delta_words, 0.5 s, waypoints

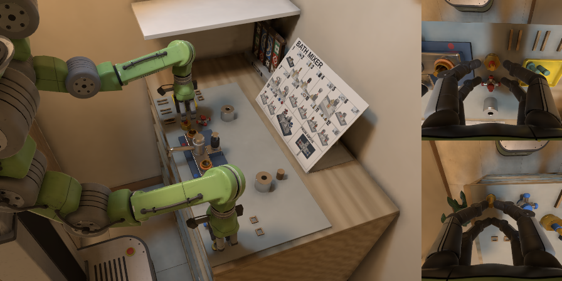R 29 838 434, 0 100 0, -32 0 95, 5, tips 19 -12 146, 18 10 146, -18 4 146, -18 -6 146. L -96 815 924, 0 100 0, -33 0 95, 37, tips 19 26 147, 18 -26 146, -18 -26 147, -18 26 147. Base. Camera 896, 0 72 69, 100 0 0

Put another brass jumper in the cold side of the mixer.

R left 5 up 61 away 44 cw 2 close 5t500509496i500486495m500487494r500512494 L right 0 tipaway 0 open 1t500500500i500500500m500500500r500501500 B500500500
